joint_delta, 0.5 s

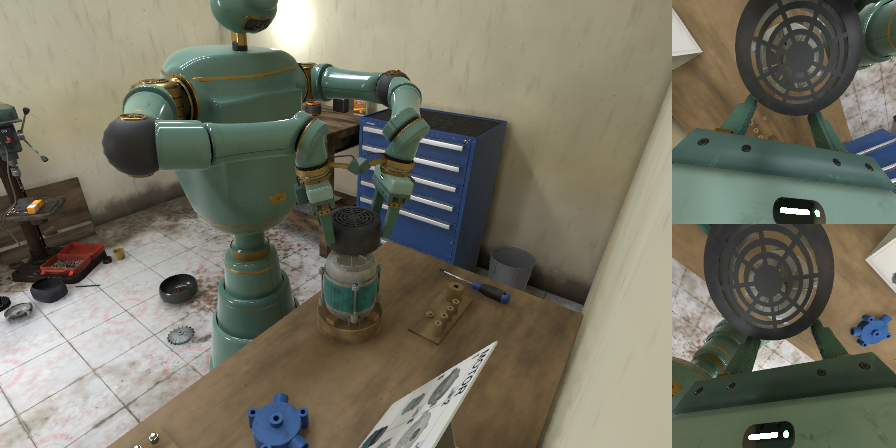R joints 95 41 -95 116 111 -90 53, 424 -123 270, 12 15 -98, 77 -64 0, 71. L joints 97 4 -100 64 136 -96 -42, 502 -29 272, -12 -14 -98, -78 63 1, 71. Torso joints 416. Base. Camera 899 -696 676, -54 70 -47, 78 62 1

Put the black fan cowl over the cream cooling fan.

R485504503500477516491499 L491494495501497524486499 B500500500
